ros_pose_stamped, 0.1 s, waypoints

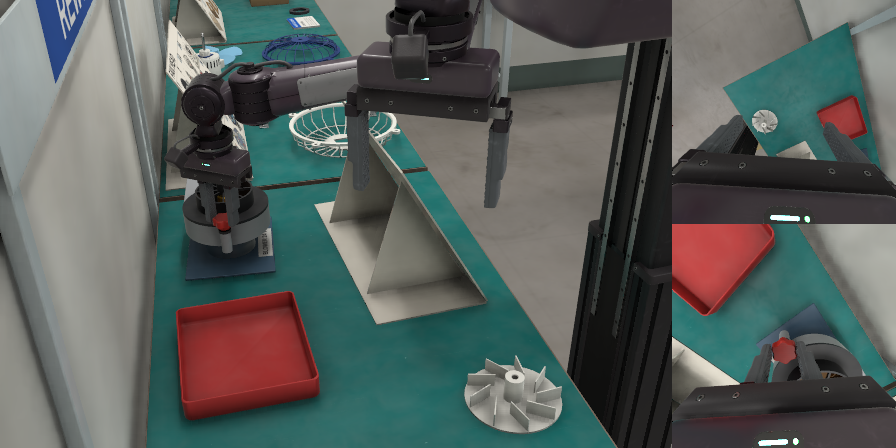R 493 -311 906, 0 0 -100, 77 -64 0, 34. L 343 238 1208, 0 0 -100, 82 -57 0, 110. Base. Camera 562 795 1514, -20 -84 -50, -97 26 -4
right_pose: {position: {x: 0.4931, y: -0.3110, z: 0.9062}, orientation: {x: -0.905, y: -0.425, z: 0.000, w: 0.001}}
right_gripper: {position: 0.0335}
left_pose: {position: {x: 0.3434, y: 0.2377, z: 1.2078}, orientation: {x: 0.887, y: 0.462, z: 0.000, w: 0.001}}
left_gripper: {position: 0.1100}
base: {forward: 0.0000, left: 0.0000, turn_left: 0.000}

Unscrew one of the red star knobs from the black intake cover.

right_pose: {position: {x: 0.4942, y: -0.3125, z: 0.9050}, orientation: {x: -0.721, y: -0.693, z: 0.001, w: 0.001}}
right_gripper: {position: 0.0000}
left_pose: {position: {x: 0.3441, y: 0.2374, z: 1.2076}, orientation: {x: 0.887, y: 0.462, z: 0.002, w: 0.000}}
base: {forward: 0.0002, left: 0.0000, turn_left: 0.001}
